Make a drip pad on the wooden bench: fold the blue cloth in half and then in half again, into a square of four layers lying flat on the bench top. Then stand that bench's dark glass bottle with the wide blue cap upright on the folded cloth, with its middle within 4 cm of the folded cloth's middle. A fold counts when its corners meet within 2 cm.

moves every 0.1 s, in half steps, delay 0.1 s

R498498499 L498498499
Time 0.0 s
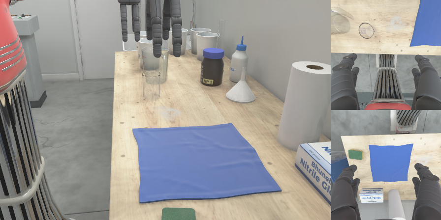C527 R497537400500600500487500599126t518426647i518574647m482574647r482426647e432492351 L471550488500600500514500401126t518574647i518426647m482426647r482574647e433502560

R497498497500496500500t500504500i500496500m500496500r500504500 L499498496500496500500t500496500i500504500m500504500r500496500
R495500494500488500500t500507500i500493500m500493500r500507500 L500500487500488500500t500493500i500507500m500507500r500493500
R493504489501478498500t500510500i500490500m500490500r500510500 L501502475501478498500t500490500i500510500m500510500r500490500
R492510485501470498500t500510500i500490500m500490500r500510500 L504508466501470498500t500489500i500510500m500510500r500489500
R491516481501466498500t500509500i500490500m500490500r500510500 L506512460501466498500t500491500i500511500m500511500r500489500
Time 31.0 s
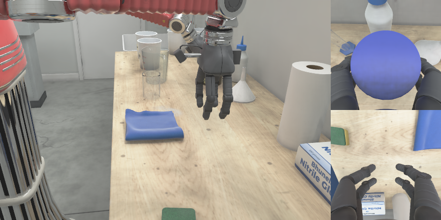C527 R526574399500600500489500599044t519470647i518530647m482530647r482469647e450510369 L552595553564577509513500401114t518565646i518435647m482435647r482565646e435530560

hold
hold
R498498499 Lt500494500i500502499m500503499r500496500
Lt500493500i500503499m500504499r500494500
Li500504499m500504499r500494500
Li500505500m500506500r500494500
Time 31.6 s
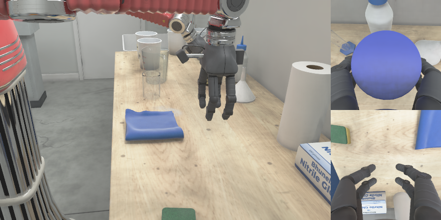C527 R527574398500600500489500599044t519470647i518530647m482530647r482469647e450510369 L552595553564577509513500401108t518561646i518437647m482438646r482562646e435530560

Li500506500m500506500r500494500
Lt500499500i500506500m500507500r500494500
Lt500498500i500506500m500506500r500494500
Lt500497500i500506500m500506500r500494500
Lt500497500i500506500m500507500r500499500
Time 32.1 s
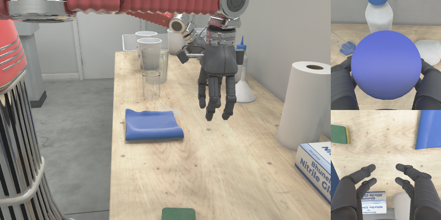C527 R527574398500600500489500599044t519470647i518530647m482530647r482469647e450510369 L552595553564577509513500401097t518557646i518445646m482446646r482554646e435530560

Lt500496500i500506500m500501500
Lt500496501i500501501m500501501
Lt500496501
Lt500496500
Lt500492500i500517500m500517500r500483501
Lt500481499i500534496m500533497r500468498
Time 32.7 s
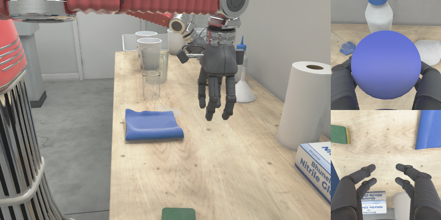C527 R527574398500600500489500599044t519470647i518530647m482530647r482469647e450510369 L551595553564577509513500401088t518552647i518448647m482446647r482554646e435530560

Lt500472497i500545491m500546492r500456493
L498488499t500472497m500544492
L498470499i500542491r500456493
L499448498i500541491r500456492
L500426500m500542492
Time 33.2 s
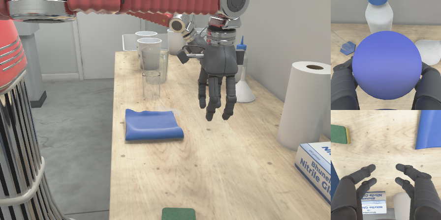C527 R527574398500600500489500599044t519470647i518530647m482530647r482469647e450510369 L551594553563577509513500401082t519550647i518452647m482450647r482552646e435529561

R494494498 L496426499
L496438501
L496458499
hold
hold
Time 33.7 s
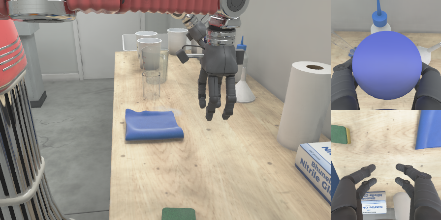C527 R527574398500600500489500599044t519470647i518530647m482530647r482469647e450510369 L552580553564577509513500401082t519550647i518452647m482450647r482552646e434522563

L496492499
hold
hold
hold
L494490498
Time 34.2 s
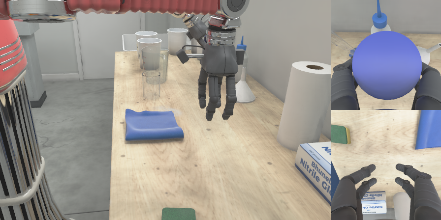C527 R527574398500600500489500599044t519470647i518530647m482530647r482469647e450510369 L552580553564577509513500401082t519550647i518452647m482450647r482552646e434522563

hold
hold
hold
L485492479500504500500e498486508
L471490458499508502500
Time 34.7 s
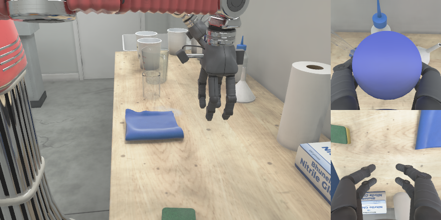C527 R527574398500600500489500599044t519470647i518530647m482530647r482469647e450510369 L551579553564577509513500401082t519550647i518452647m482450647r482552646e434521564

L458488433499512502500
L448488422499514502500
L444490410499516502500
L443490412499516502500
L444490410499516502500
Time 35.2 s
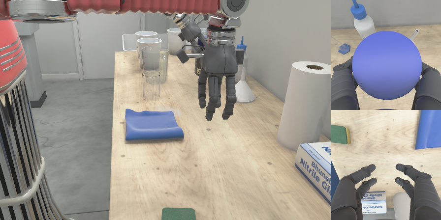C527 R527574398500600500489500599044t519470647i518530647m482530647r482469647e450510369 L542579536563578502503501400082t519550647i518452647m482450647r482552646e431516569

L443490412499516504500
L443490412499516502500
L444490410499516502500
L442492409499516502500
L442492407499518502500e507488485
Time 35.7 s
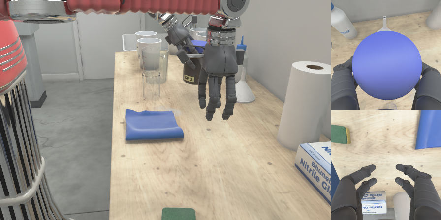C527 R527574398500600500489500599044t519470647i518530647m482530647r482469647e450510369 L528578513561579494489501401082t519550647i518452647m482450647r482552646e431512569

L442492407498518499500e510490480
L445492412498516499500e511490476
L441494411500516500500e512494474
L443492412500518500500i501541491m501542492r501455493e513492471
L444492410498518499500
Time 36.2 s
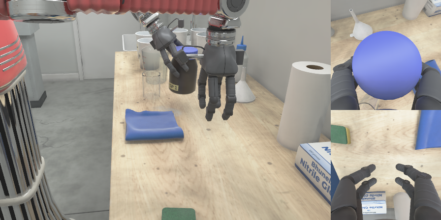C527 R527574398500600500489500599044t519470647i518530647m482530647r482469647e450510369 L514578490560579485475500403082t519550647i518452647m482450647r482552646e433510564

L443492412499516498500
L442492409499516498500i501541491m501542492r501455492
L446494415499516498500
L448498422498516499500
L454500430498514499500
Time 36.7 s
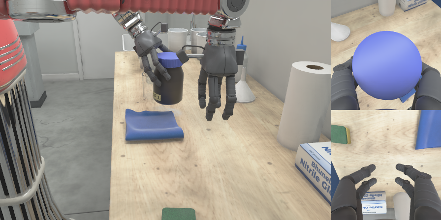C527 R527574398500600500489500599044t519470647i518530647m482530647r482469647e450510369 L501578467558578475461500408082t519550647i518452647m482450647r482552647e437510555

L458508437499512498500i501541491m501542492r501455492e512504462
L460516440499510498500i501541491m501542492r501455492
L466524452501508498500i501541491m501542492r501455492
L477526466501506498500i501541491m501542492r501455492
L486526483500504500500i501541491m501542492r501455492
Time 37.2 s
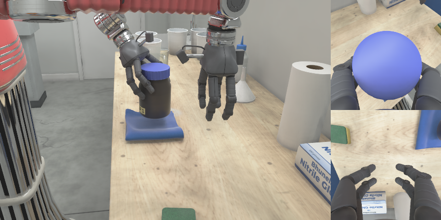C527 R527574398500600500489500599044t519470647i518530647m482530647r482469647e450510369 L491583451556577469452500412082t519550647i518452647m482450647r482552647e440513546

L491522495i501541491m501542492r501455492
L498518501i501541491m501542492r501455492
L498516501i502541491m502542492r502455492
L496510501i502541491m502542492r502455492
Li502541491m502542492r502455492
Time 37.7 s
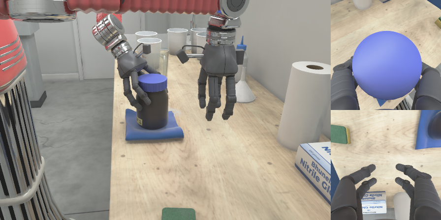C527 R527574398500600500489500599044t519470647i518530647m482530647r482469647e450510369 L489590449555577468450500413082t519550647i518452647m482450647r482552647e440518544

Li502541491m502542492r502455492
Li502541491m502542492r502455492
L498500499t499479498i501531495m501532496r501466496
Lt500493500i500511500m500511500r500488500
Lt500501500i500500501m500499500r500501500
